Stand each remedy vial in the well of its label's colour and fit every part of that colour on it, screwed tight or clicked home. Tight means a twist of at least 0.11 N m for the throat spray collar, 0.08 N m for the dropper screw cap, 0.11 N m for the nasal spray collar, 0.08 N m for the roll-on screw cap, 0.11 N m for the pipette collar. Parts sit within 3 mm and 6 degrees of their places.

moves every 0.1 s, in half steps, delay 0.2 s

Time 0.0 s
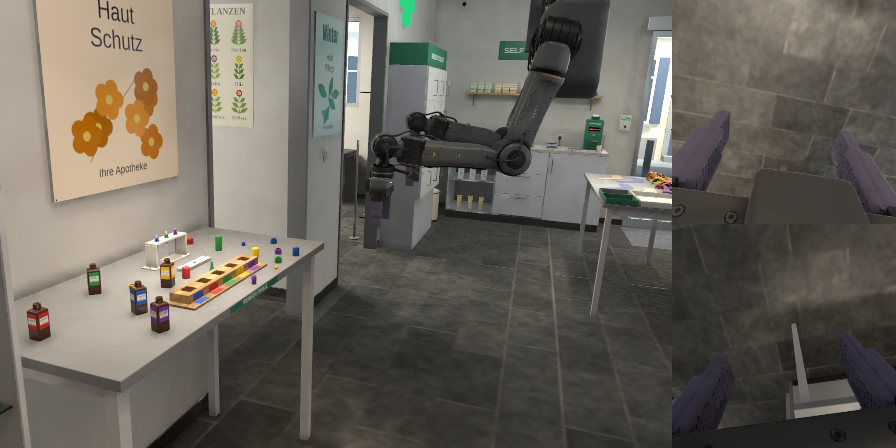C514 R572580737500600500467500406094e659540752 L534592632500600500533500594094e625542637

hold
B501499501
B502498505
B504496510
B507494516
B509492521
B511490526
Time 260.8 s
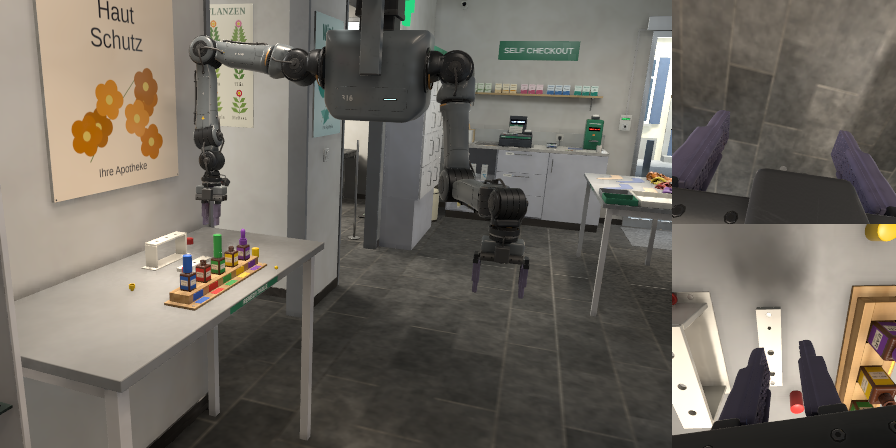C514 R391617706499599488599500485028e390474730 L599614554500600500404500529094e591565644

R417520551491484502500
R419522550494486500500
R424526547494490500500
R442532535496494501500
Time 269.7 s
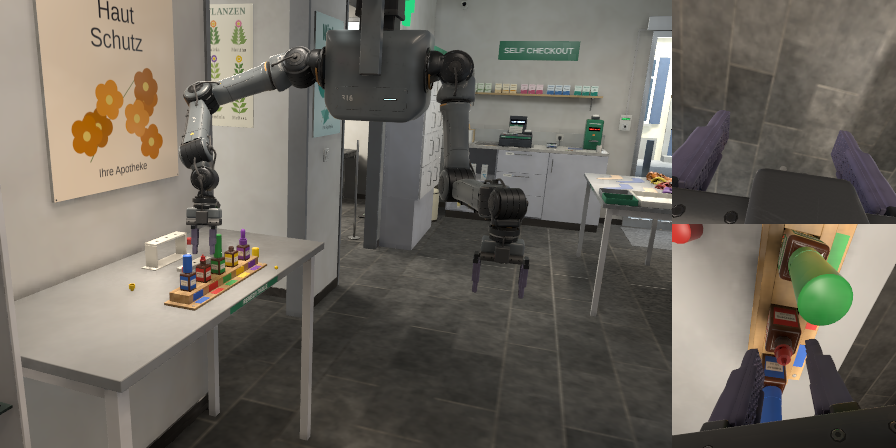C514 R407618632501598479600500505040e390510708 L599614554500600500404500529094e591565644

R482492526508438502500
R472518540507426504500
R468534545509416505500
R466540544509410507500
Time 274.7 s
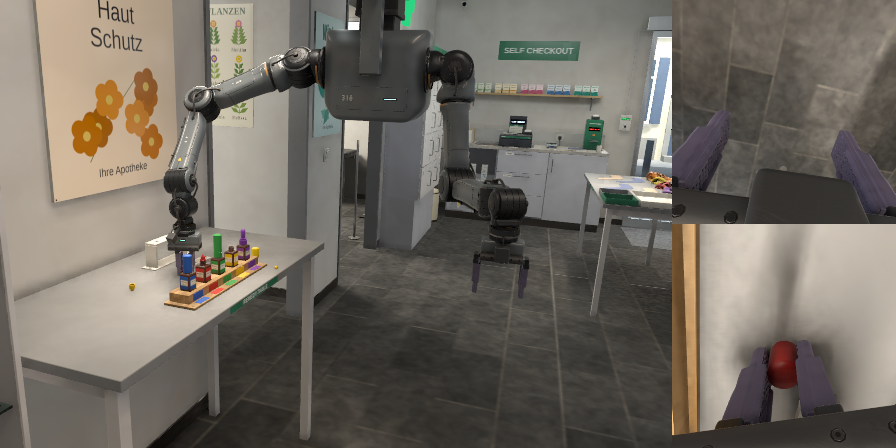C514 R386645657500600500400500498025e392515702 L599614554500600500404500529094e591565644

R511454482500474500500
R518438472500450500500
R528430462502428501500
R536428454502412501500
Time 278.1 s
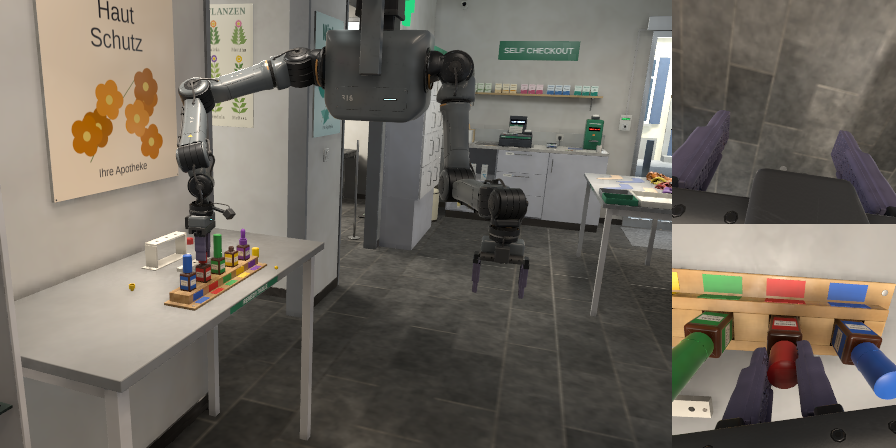C514 R406623630500600500490500401025e391509687 L599614554500600500404500529094e591565644

R500502500500536500500
R500502500500574500500
R500502500500598500500
R500502500500610500500
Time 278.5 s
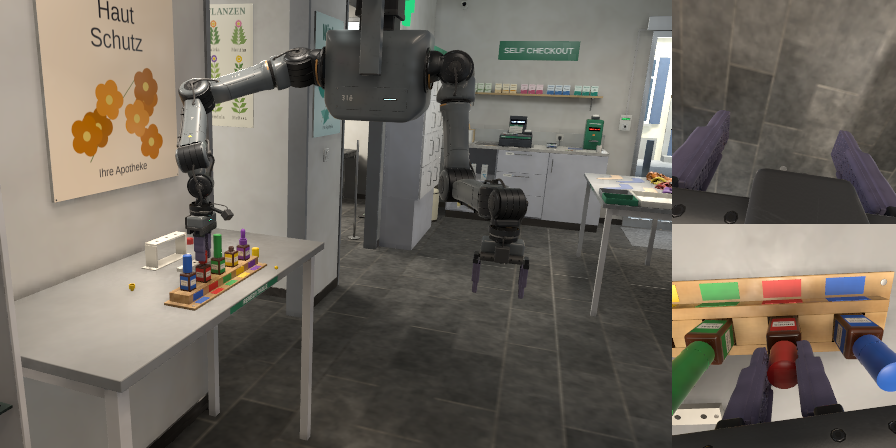C514 R406623630500600500464500407025e391510688 L599615554500600500404500529094e591565644

R500502500499614502500
R500502500499616502500
R499502502500616500500
R499504502500614500500
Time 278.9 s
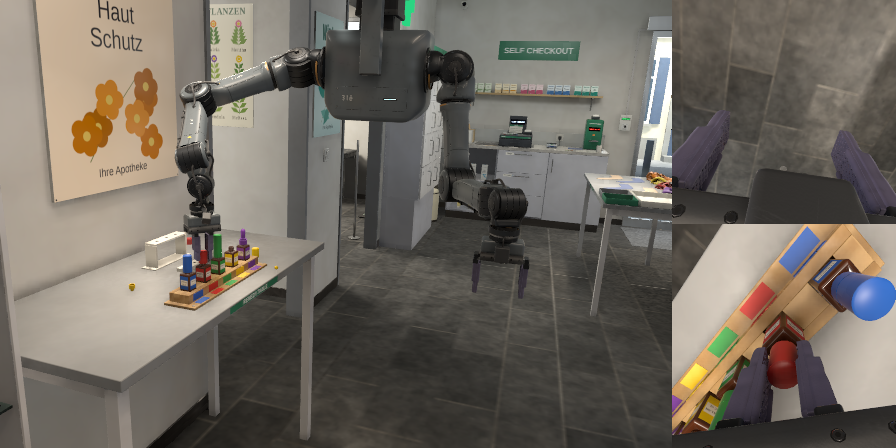C514 R406623630500600500406500467025e392512689 L599614554500600500404500529094e591565644

R499502502500614500500e501508502
R500502500500616500500
R500502500500614500500
R502502501500614500500
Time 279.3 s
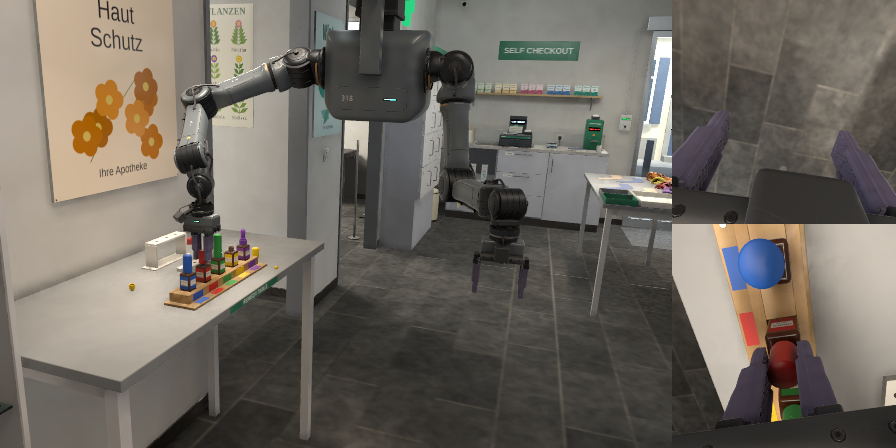C514 R406623630500600500414500551025e392514691 L599615554500600500404500529094e591565644

R502502501500616500500
R500502500500616500500
R500502500500614500500
R500502500500614500500
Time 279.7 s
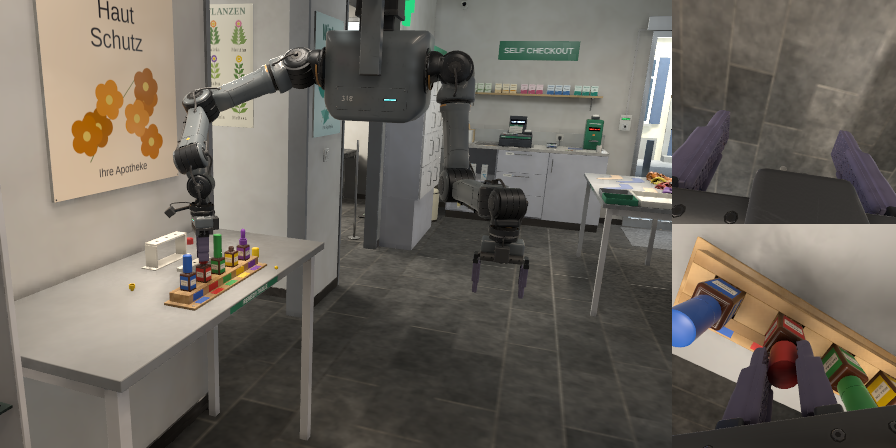C514 R406623630500600500474500597025e393517692 L599614554500600500404500529094e591565644

R500502500500616500500
R501502498500616500500e505510504
R501502498500614500500
R501502498500614500500
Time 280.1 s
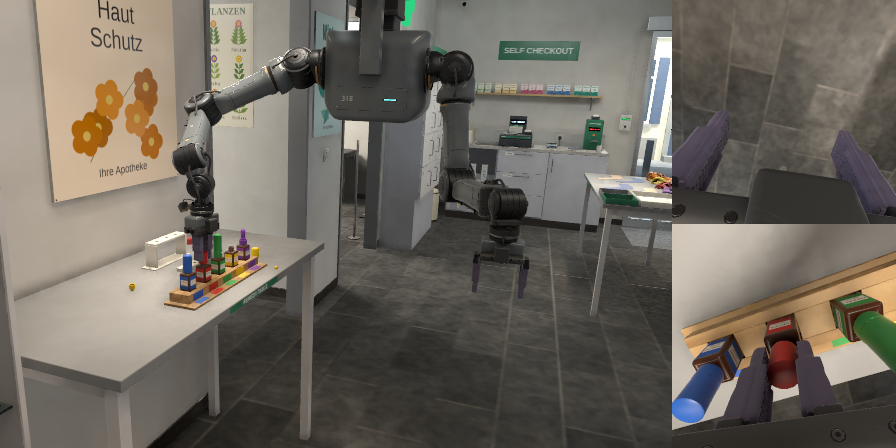C514 R406623630500600500567500575025e394520694 L599614554500600500404500529094e591565644

R501502498500616500500
R501502498498616499500
R501502498498616501500
R501502498499614502500
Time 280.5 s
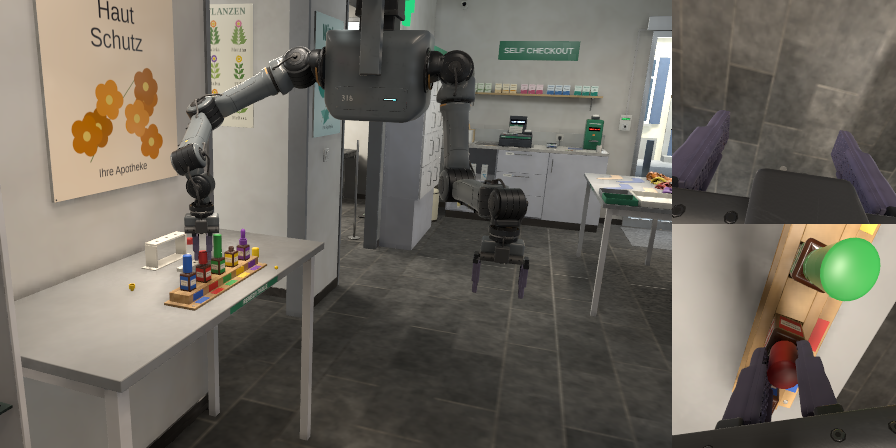C514 R406623630500600501600500507025e396522695 L599615554500600500404500529094e591565644

R499502498500614500500e505510504
R499502498498614499500
R499502498498604501500
R499502498499586502500
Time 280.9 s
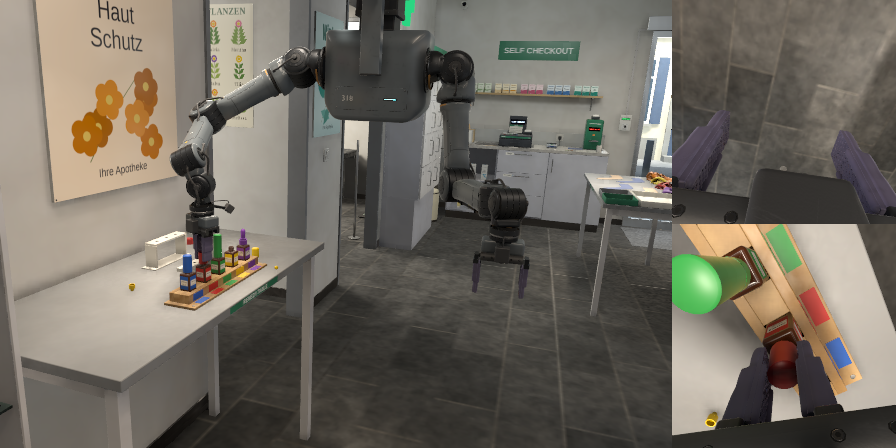C514 R407623630500600501570500428025e397525697 L599614554500600500404500529094e591565644

R499502498499550502500
hold
hold
hold
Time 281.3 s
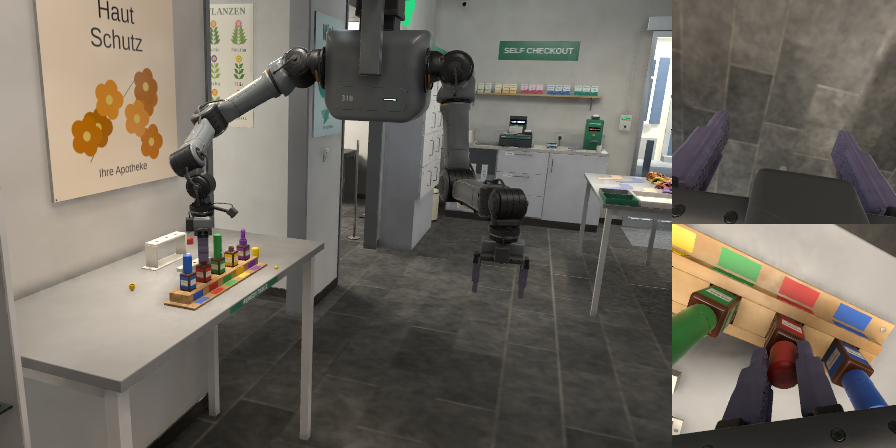C514 R407623630500600501525500403025e398528698 L599614554500600500404500529094e591565644

R500500500500500500500
hold
hold
hold
R500500500500500500515
R500500500500500500508
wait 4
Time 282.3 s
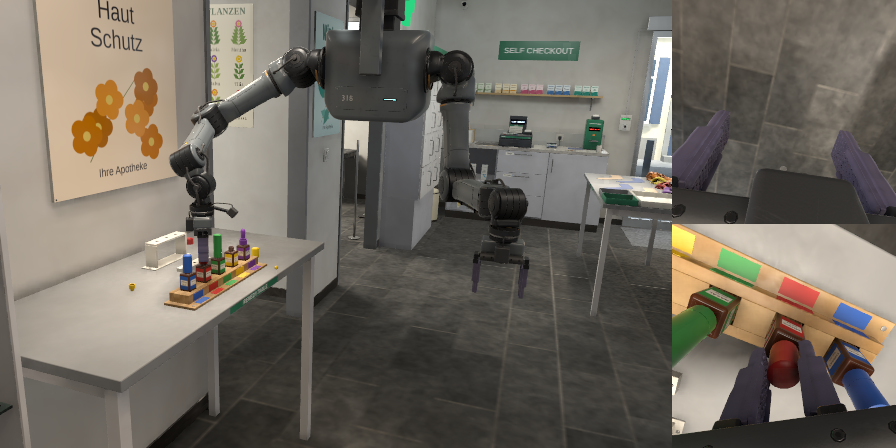C514 R407623630500600500524500403040e398528698 L599614554500600500404500529094e591565644

hold
hold
R500500500500486500500
R498502499500452500500
R498502499498422499500
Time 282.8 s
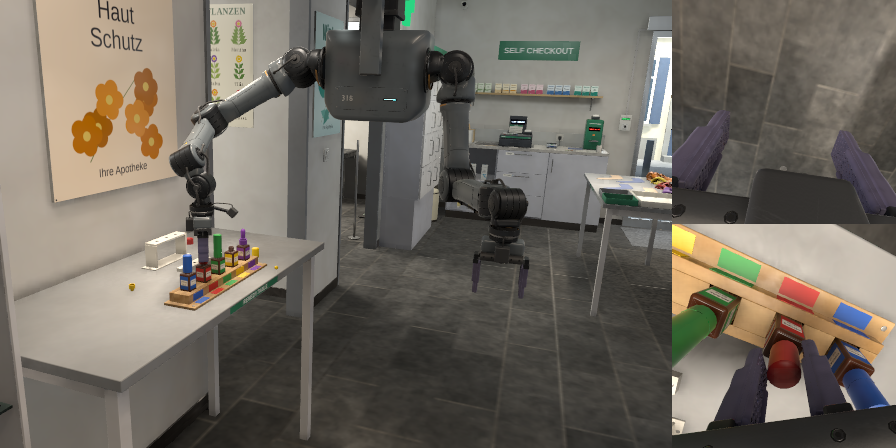C514 R407623630500600500524500403033e398528698 L599614554500600500404500529094e591565644

R498500499500400500500
R498498499500390500500
R501500498500388500500
R500500500500388500500
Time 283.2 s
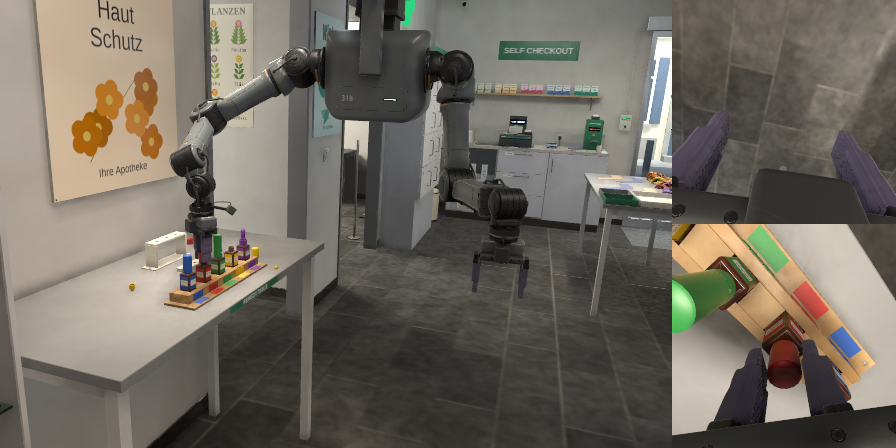C514 R406623630500600500578500437033e397525697 L599615554500600500404500529094e591565644

R500500500500386500500
R500500500500386500500
R500500500500386500500
R499500502500388500500
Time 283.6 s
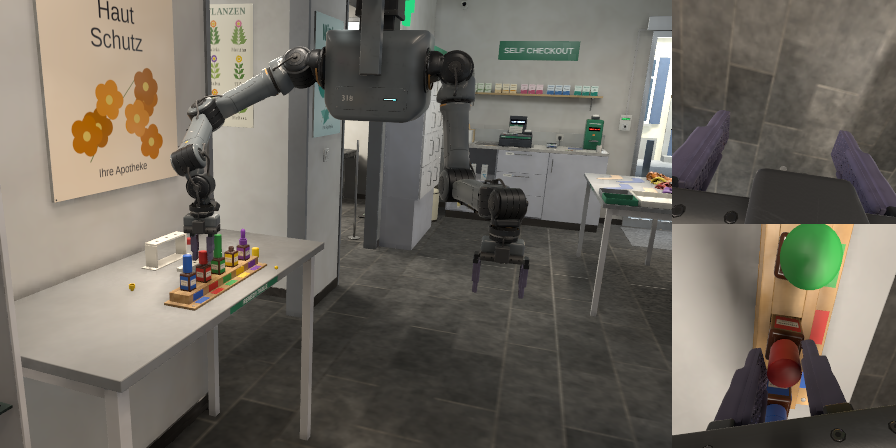C514 R406624630500600500600500508033e396523696 L599614554500600500404500529094e591565644

R500498500500386500500e492480491
R500500500500386500500
R498500499500388500500
R499500502500386500500
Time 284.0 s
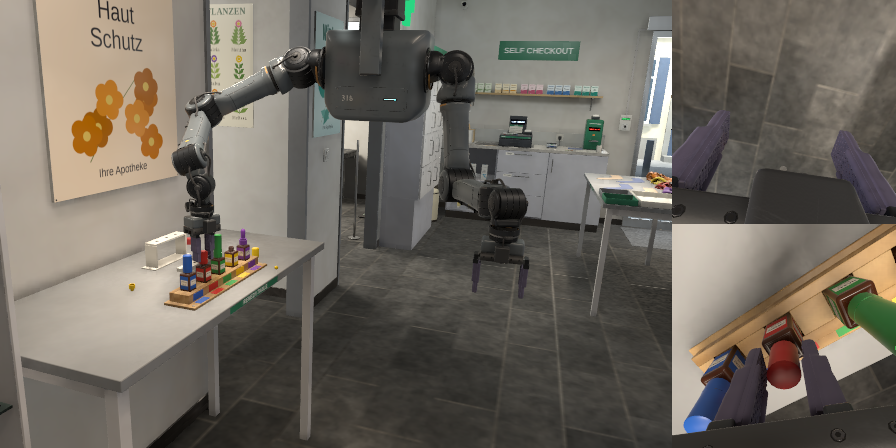C514 R406623630500600500558500581033e395520694 L599614554500600500404500529094e591565644

R500498500500386500500
R500500500500388500500
R501500498500388500500
R500500500500386500500
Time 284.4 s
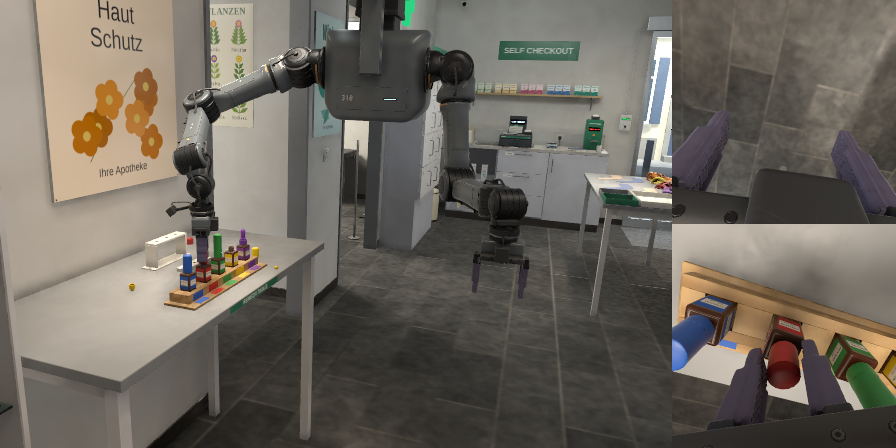C514 R406623630500600500476500597033e393517693 L599615554500600500404500529094e591565644

R500500500500386500500
R500500500500386500500
R500500500500386500500
R500500500500390500500e495484488
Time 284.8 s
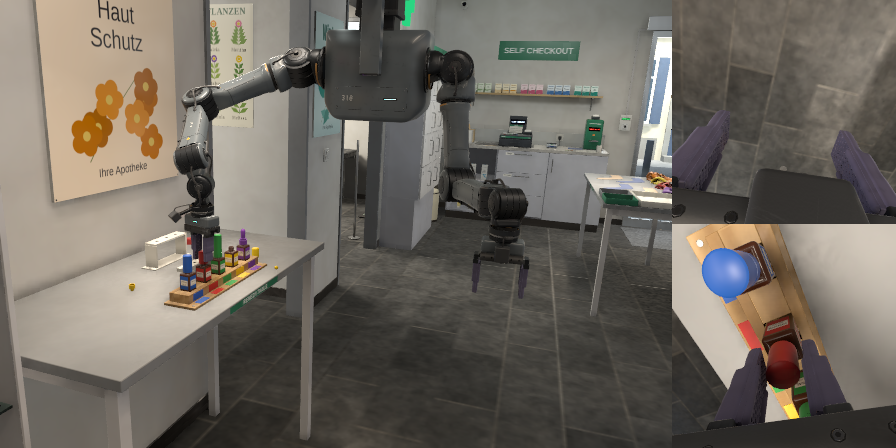C514 R406623630500600500410500544033e393515691 L599614554500600500404500529094e591565644

R500498500500402500500
R500498500500426500467
R499500502501462498500
hold
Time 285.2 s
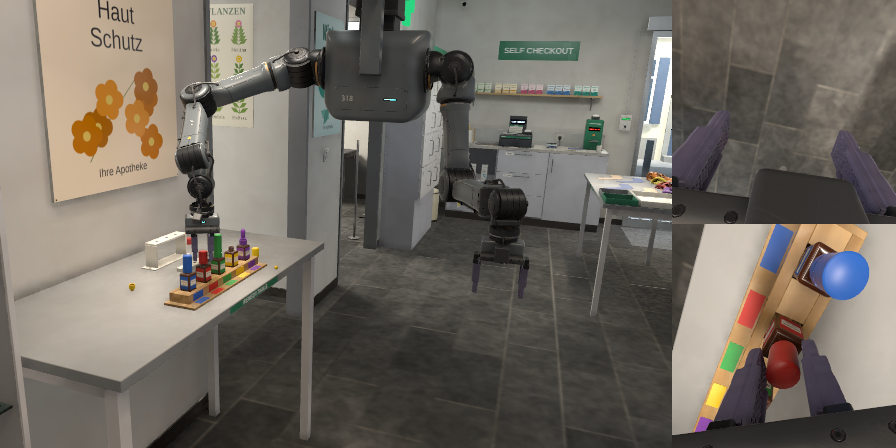C514 R406623630500600500407500464033e392512689 L599615554500600500404500529094e591565644

hold
R500500500
hold
R500500500499514502500
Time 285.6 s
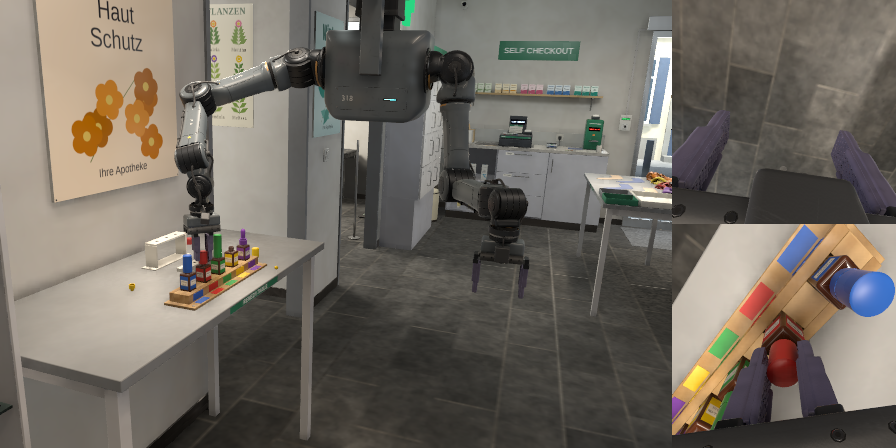C514 R406623630501600500414500449025e392511689 L599614554500600500404500529094e591565644

R500500500499548502500
R500500500500580500500
R498500499500602500500
R498500499500612500500
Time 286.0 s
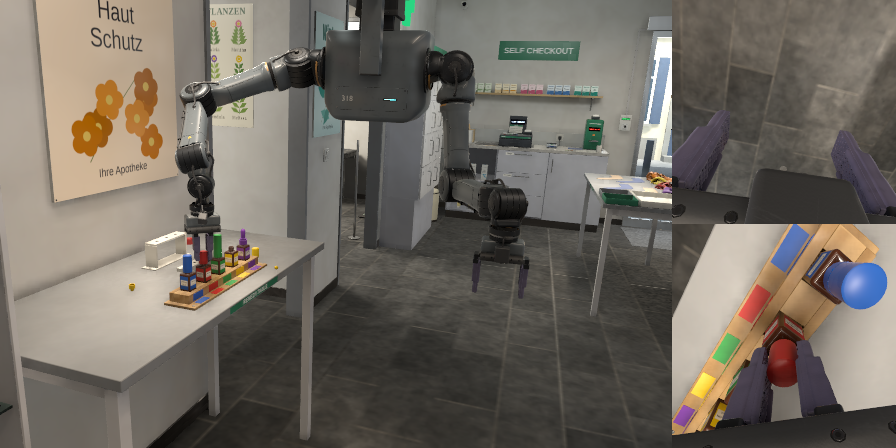C514 R406623630500600500407500464025e392512689 L599614554500600500404500529094e591565644

R500500500500616500500
R500500500500616500500
R500500500500616500500
R498500499502616501500
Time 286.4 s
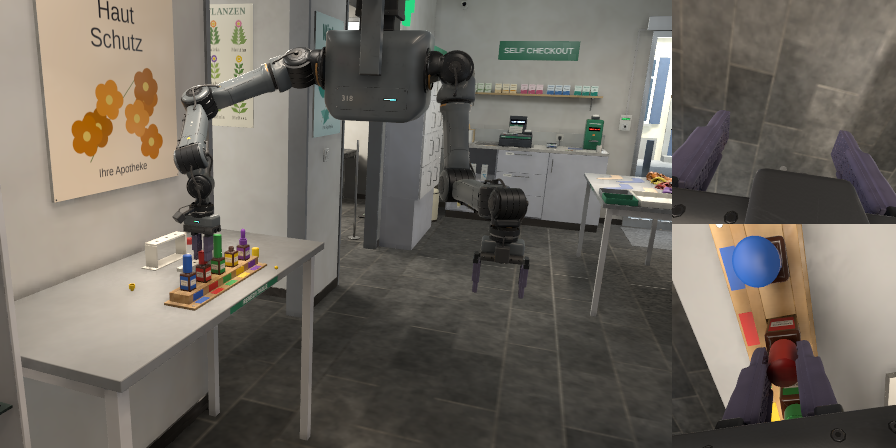C514 R406623630500600500410500544025e393515691 L599614554500600500404500529094e591565644

R499500498502618501500
R500500500499618502500e503508503
R500500500499616502500
R498500499500616500500
